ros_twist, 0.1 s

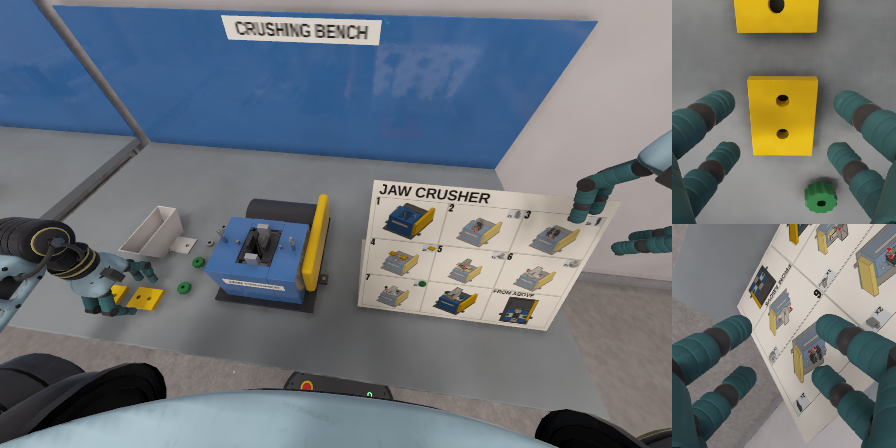R 331 -332 314, 0 -1 -100, 87 49 0, 36, tips 19 -26 131, 19 26 131, -19 26 131, -19 -26 131. L 272 487 39, 0 0 -100, 100 -5 0, 57, tips 19 37 131, 19 -37 131, -19 -37 131, -19 37 132. Camera 126 7 545, 60 5 -79, 9 -100 0

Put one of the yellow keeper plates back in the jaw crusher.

right_twist: {linear: {x: 0.000, y: 0.000, z: 0.000}, angular: {x: 0.00, y: 0.00, z: 0.00}}
right_gripper: {position: 0.037}
right_thumb: {thumb_x: 0.000, thumb_y: 0.000, thumb_z: 0.000}
right_index: {index_x: 0.000, index_y: 0.000, index_z: 0.000}
right_middle: {middle_x: 0.000, middle_y: 0.000, middle_z: 0.000}
right_ring: {ring_x: 0.000, ring_y: 0.000, ring_z: 0.000}
left_twist: {linear: {x: -0.010, y: -0.001, z: -0.020}, angular: {x: 0.00, y: 0.00, z: 0.00}}
left_gripper: {position: 0.057}
left_thumb: {thumb_x: 0.000, thumb_y: 0.000, thumb_z: 0.000}
left_index: {index_x: 0.000, index_y: 0.000, index_z: 0.000}
left_middle: {middle_x: 0.000, middle_y: 0.000, middle_z: 0.000}
left_ring: {ring_x: 0.000, ring_y: 0.000, ring_z: 0.000}
